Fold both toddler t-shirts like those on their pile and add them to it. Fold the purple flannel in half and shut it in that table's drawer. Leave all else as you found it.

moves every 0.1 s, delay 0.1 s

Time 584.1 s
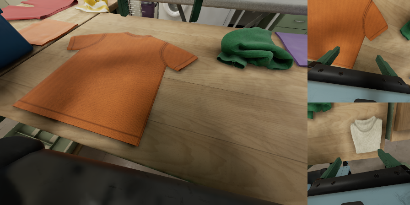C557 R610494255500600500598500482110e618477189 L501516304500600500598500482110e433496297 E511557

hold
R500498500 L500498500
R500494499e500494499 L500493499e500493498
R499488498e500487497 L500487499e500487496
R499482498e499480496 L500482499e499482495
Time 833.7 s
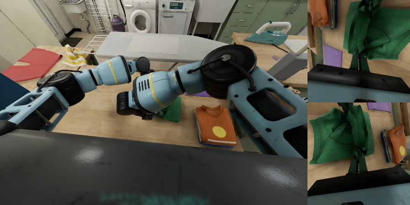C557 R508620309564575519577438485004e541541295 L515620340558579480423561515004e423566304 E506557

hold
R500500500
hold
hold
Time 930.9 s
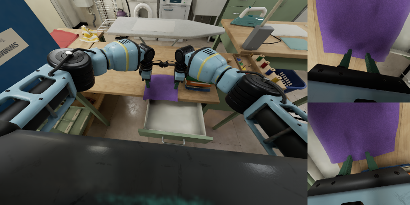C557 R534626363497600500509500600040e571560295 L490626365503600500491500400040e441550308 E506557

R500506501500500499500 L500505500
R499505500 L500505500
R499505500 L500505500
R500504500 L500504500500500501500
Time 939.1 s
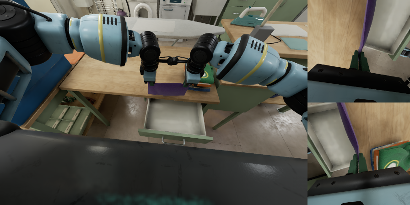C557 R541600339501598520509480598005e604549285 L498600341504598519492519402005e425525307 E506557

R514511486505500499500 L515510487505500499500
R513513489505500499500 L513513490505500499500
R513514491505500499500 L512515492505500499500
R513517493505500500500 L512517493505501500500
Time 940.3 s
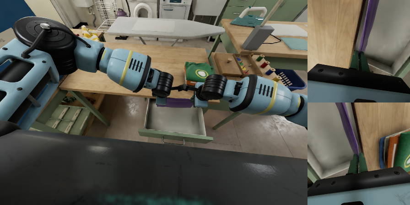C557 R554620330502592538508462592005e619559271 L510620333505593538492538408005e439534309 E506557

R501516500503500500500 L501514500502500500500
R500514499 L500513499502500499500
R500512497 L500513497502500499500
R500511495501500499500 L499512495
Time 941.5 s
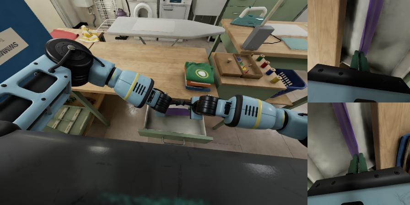C557 R554636323502591542508458590005e619568267 L510636326506591542492542410005e443545309 E506557

R499510490 L499510490
R499509489 L499510490
R499509489 L499509490
R499508490e501502498 L499508490
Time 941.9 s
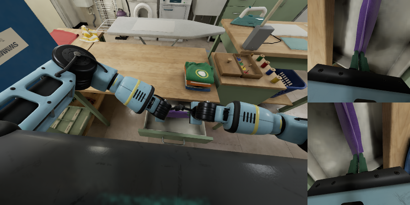C557 R553641319502591542508458590005e620570265 L510641322506591542492542410005e443548308 E506557

R499508490 L499509490
R499507490 L499508490
R499507489 L499507489
R499506491 L500506490e505502499
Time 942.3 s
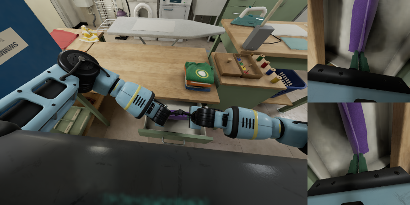C557 R553644314502591542508458590005e620572264 L509645317506591542492542410005e444551308 E506557

R499505492 L500505491
R500503495
hold
hold
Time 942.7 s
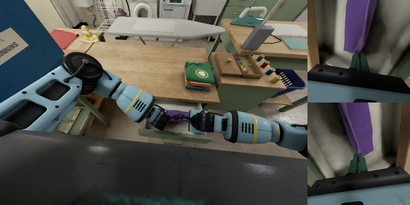C557 R553646311503591542508458590005e620573263 L509647314506591542492542410005e445552308 E506557

R499499498502500500500 L499499498501500500500
R499499495503500500500 L499498495503500500500
R500499493504500500500 L499498493504500500500
R500499492504500499500 L499499491504500500500
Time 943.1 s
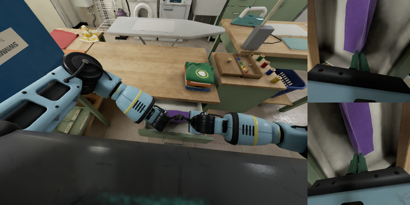C557 R552646310502590544508456589005e621574262 L509646313506590544492544411005e446552308 E506557

R499499492503500499500 L499499491504500500500
R498499492503500500500 L499499492503500499500
R498499492503500500500 L499499492503500500500
R499499492503500500500 L499499492503500500500
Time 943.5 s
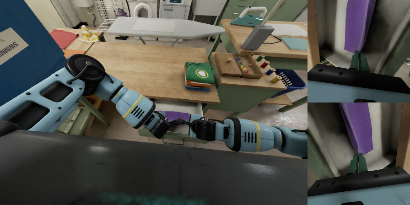C557 R552645306503587549508451587005e621575260 L509646309506587548492549413005e447554307 E506557

R500499492 L499500492
R500499493502500500500 L499500494501500500500
L500500497
hold
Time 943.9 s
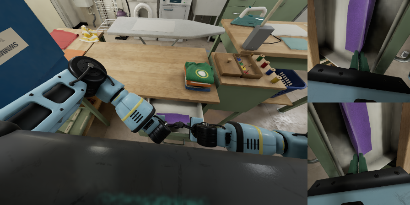C557 R552645303503586551508448585005e622576258 L508645306506586551492551414005e448555307 E506557

hold
R500500500500500500519 L500500500501500500519
hold
hold
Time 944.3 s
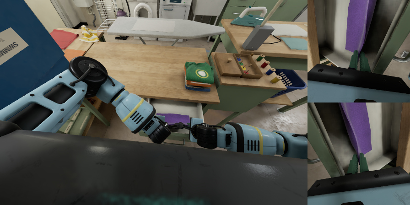C557 R552645303503586552508448585015e622576257 L508645305506586551492552415015e448555307 E506557

hold
hold
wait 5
R499497497498500500500 L499496497498500500500
R499493494497500500500 L499493494497500500500
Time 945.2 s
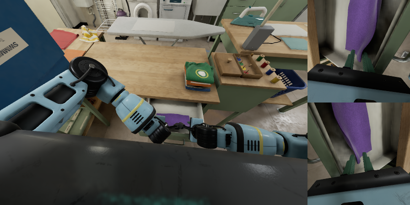C557 R552645303503586552508448585024e622576257 L508645306506586551492552415024e448555307 E506557

R500490492496500500500 L499491492496500500500
R500490492495500500500 L500490492495500501500
R499489494494500500500 L500489494494500501500
R499489497493500501500 L500490496492500501500e495488502
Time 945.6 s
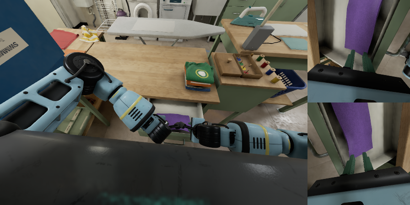C557 R552641299503589546508454589024e623575258 L508641302506589545492546411024e446552308 E506557

R499490499490500501500 L499490499490499501500e492486503
R500490501487500501500e499485511 L499489501487499501500e489486503
R500490502486500501500 L500490501486500501500
R499490502486500502500 L501490502487500501500
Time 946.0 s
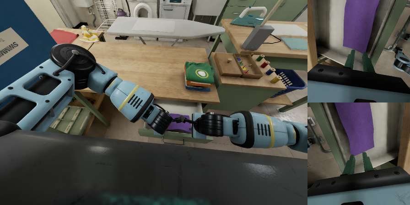C557 R551636299502595531508469595024e623570261 L508636302504595530492530405024e443547309 E506557

R499493501488500502500 L501493501488500501500
R500493502491500501500 L501493502490500501500
R500496501494500500500
L500499500498500500500
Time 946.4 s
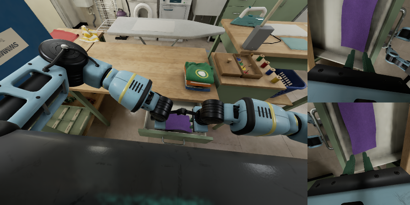C557 R551633300500599515509485598024e622566264 L508633303503599514492515401024e439544309 E506557

L500500500
hold
R500500498500500500476 L500499500
R500498491501500501500 L499495500499500500500
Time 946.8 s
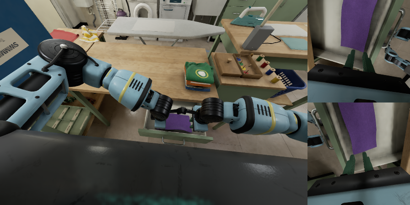C557 R551633300500599514509486599024e622566265 L508633303503599513492514401024e439544309 E506557

R500496483502500502500 L499490499498501500500
R500496477503499503500 L498485499498500499500
R499497475503499504500 L496482499497500499500
R498497475503499504500 L495481499496500500500
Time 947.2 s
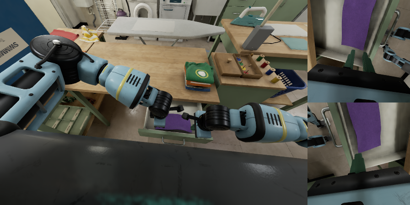C557 R551631292496598517508483598000e625566261 L507628302504599511492511401024e437542309 E506557

R498498477502500504500 L495481500496500500500e491486500
R498500481502500502500 L493482500
R498502483503500501500 L490482500499500499500
R498504484503500500500 L487483499498500499500
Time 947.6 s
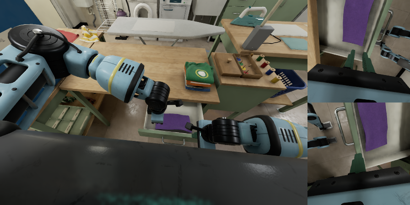C557 R550631283492597521509480598000e629567255 L504620302504600506491507401024e432537309 E506557

R499506485 L486483499498500499500
R499508487502500500500 L484483498499500499500
R499510489502500500500e500505496 L482484498499500499500
R499510492502500500500 L483486499498500499500
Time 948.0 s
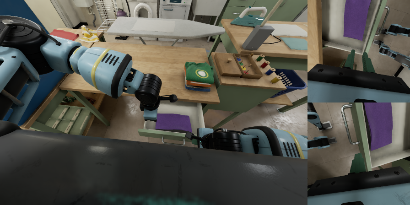C557 R550634276492597524509476597000e629570252 L498612301506600505492505400024e424532308 E506557

R499509495503500499500 L485488499
R500510497503500499500 L485488499499500500500
R500511499503500500500 L485488499499500500500
R501512501504500500500 L485490498498500499500
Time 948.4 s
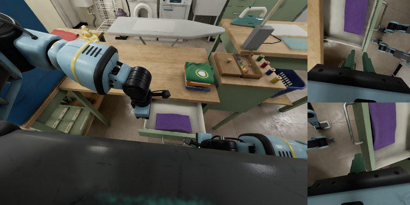C557 R549638274493596528509472596000e629572250 L491607301507600503492503400024e415529306 E506557

R500512501504500500500 L486491498e483493494
R500512501504500499500 L486491499499500500500e486493494
R500511500504500499500 L487492498498500500500e486496494
R500509500503500500500 L489493499e487496494
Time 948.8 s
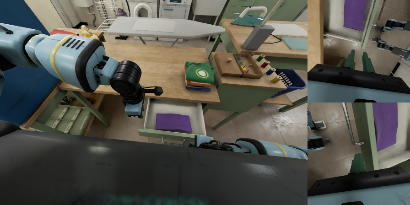C557 R550643275493594534508467594000e628575248 L485602300508600501492501400024e407526303 E506557

R500508500502500500500 L492496499
L496498500
R500502500 L498500500
hold
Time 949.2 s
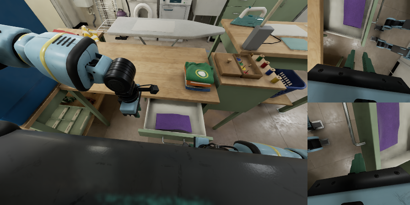C557 R550646275493593536508464593000e628577247 L482601300508600500492500400024e403525301 E506557

L500500500
hold
R500500503501500500500
R501501506502500500500
R501501509502500500500
R501501511502500500500
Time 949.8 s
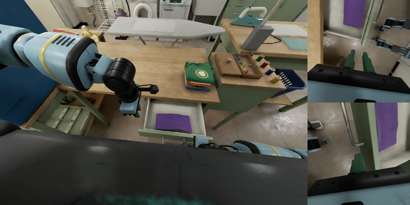C557 R550646276493593537508463593000e628577248 L482601300508600500492500400024e403525301 E506557

R501501513502500500500
R502501515503500500500
R502500516504500499500
R503501518506500499500
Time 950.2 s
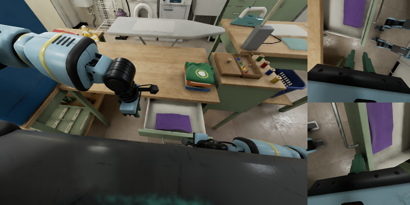C557 R550647281493591541508460591000e627577248 L482601300508600500492500400024e403525301 E506557

R503501521507500499500
R503501523507500499500e499498505
R504501526507500499500e498497507
R504501528507500500500
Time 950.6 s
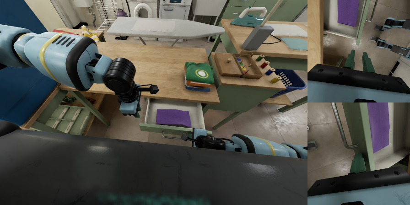C557 R551647290495587549508451587000e627577250 L482601300508600500492500400024e403525302 E506557

R504500529507500500500
R504500528506500499500
R504500528507500499500
R504500527507500499500
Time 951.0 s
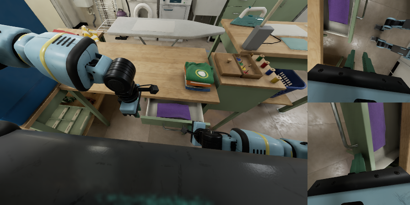C557 R553647302495582557507443582000e626577252 L482601300508600500492500400024e403525301 E506557

R504500527507500499500
R504500527506500499500
R503499528506500499500e495500509
R503499529507500499500e495500510
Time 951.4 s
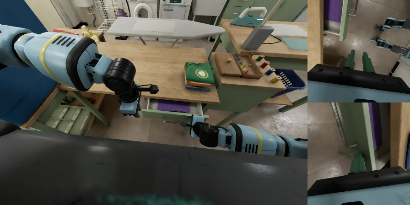C557 R554648314496576565506435576000e624578254 L482601300508600500492500400024e403525301 E506557

R503499529507500500500
R503499527507500500500
R503500523507500499500
R503501520506500499500
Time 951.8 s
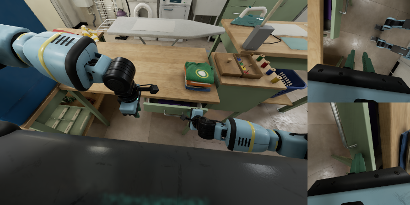C557 R555647326496569572506428569000e622578257 L482601300508600500492500400024e403525301 E506557

R503501516504500500500
R502500513503500500500
R502501511
R501501511
